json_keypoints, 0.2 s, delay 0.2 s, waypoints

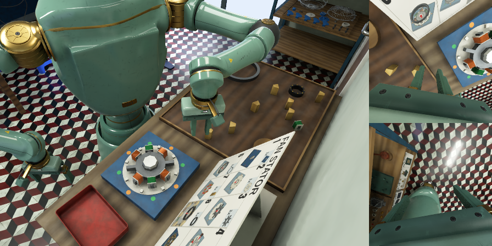R 247 -350 664, 0 0 -100, -50 -87 0, 110. L 477 119 918, 0 -1 -100, -36 -93 1, 30. Base. Camera 863 -155 1491, -57 33 -75, 48 88 1
{"right": {"points": [247.2, -349.8, 783.5, 279.1, -293.2, 663.5, 214.5, -406.0, 663.5]}, "left": {"points": [477.2, 119.9, 1038.3, 468.3, 95.8, 918.5, 486.4, 142.1, 918.2]}, "base": [0.0, 0.0, 0.000]}

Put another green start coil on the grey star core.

{"right": {"points": [247.7, -350.5, 783.2, 279.6, -293.9, 663.2, 215.1, -406.8, 663.3]}, "left": {"points": [477.9, 218.7, 1037.9, 466.7, 193.6, 918.0, 485.4, 244.0, 917.8]}, "base": [0.2, -0.1, 0.000]}
